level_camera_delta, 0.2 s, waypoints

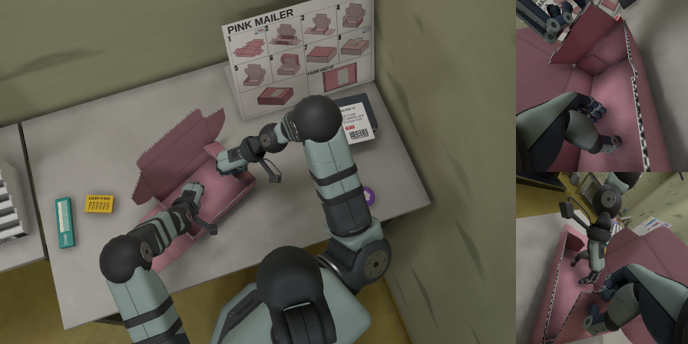R -74 1230 421, -11 99 -2, -98 -11 -16, 5, tips 13 14 91, 17 27 70, 5 37 62, -9 33 56. L -162 1328 370, 0 100 0, -14 0 -99, 44, tips 13 -11 104, 17 -68 105, 3 -68 105, -10 -69 102. Base. Camera 2143, 0 95 33, 100 0 0

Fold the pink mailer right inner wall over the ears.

R495506499500498501498t500502500i498498499m500500500r500500500 L500513498500500500501t501499501i501501501m500496501r500500500 B500500500
